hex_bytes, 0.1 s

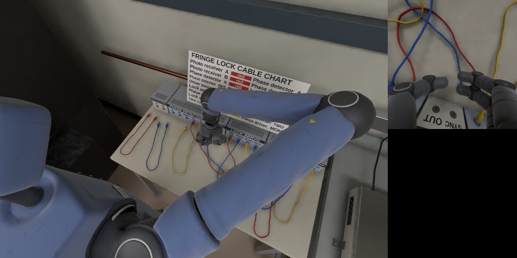R 31 952 523, 0 100 0, -98 0 18, 16, tips 0 -20 158, 15 19 160, -15 19 160. Base. Camera 1001, -6 84 54, 100 7 0

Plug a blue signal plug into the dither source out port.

800800800800800800E4F800800800800800800800800800800800800
